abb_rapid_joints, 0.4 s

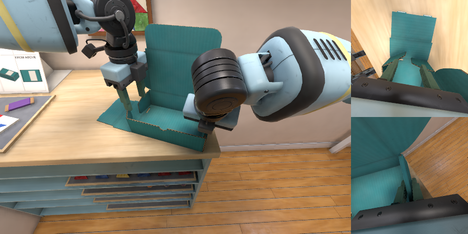R joints 135 28 -90 120 77 -100 114, 486 -108 880, 39 -17 -91, -40 -92 0, 15. L joints 153 21 -110 85 -63 83 -59, 559 99 923, 0 0 -100, 89 -46 0, 58. Torso joints 276. Base. Head -3 46. Camera 232 -4 1178, 70 -4 -72, -5 -100 0
T_ROB_R: MoveAbsJ [135.4,28.0,-90.4,120.3,77.2,-99.7,114.0], vmax, fine, tool0;
T_ROB_R: g_MoveTo 14.5;
T_ROB_L: MoveAbsJ [152.9,21.0,-110.4,85.2,-63.3,83.2,-59.5], vmax, fine, tool0;
T_ROB_L: g_MoveTo 57.7;
Set_torso [276.5];
Set_base [0.0,0.0,0.0];
Set_head [-2.9,45.8];

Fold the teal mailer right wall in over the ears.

T_ROB_R: MoveAbsJ [138.9,25.4,-97.0,124.0,69.0,-100.9,119.8], vmax, fine, tool0;
T_ROB_R: g_MoveTo 16.5;
T_ROB_L: MoveAbsJ [152.3,20.9,-110.7,85.3,-63.6,82.9,-59.6], vmax, fine, tool0;
T_ROB_L: g_MoveTo 57.9;
Set_torso [279.6];
Set_base [0.0,0.2,0.0];
